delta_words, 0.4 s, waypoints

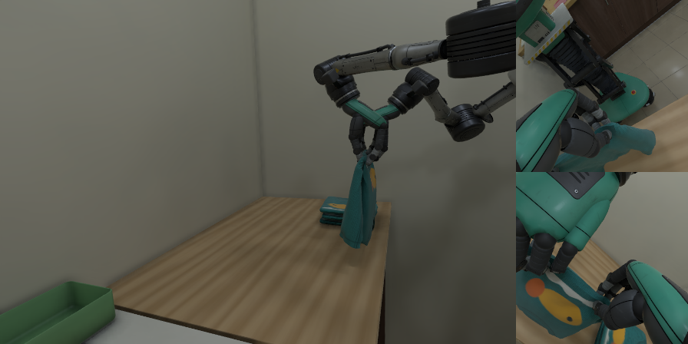R 290 94 855, -14 99 4, -95 -15 28, 2, tips 17 42 122, 20 59 125, 4 58 125, -12 53 121, -27 55 109. L 241 92 734, -14 99 5, -91 -15 38, 2, tips 16 -40 123, 22 -58 126, 4 -57 125, -13 -52 122, -27 -52 109. Base. Camera 1160, -1 15 99, 100 6 0

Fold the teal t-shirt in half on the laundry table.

R right 31 near 16 tipright 1 close 2t500515494i500487495m501496498r500500501l500500500 L right 31 near 15 tipright 2 close 2t502482493i498515494m501506497r501501500l500500500
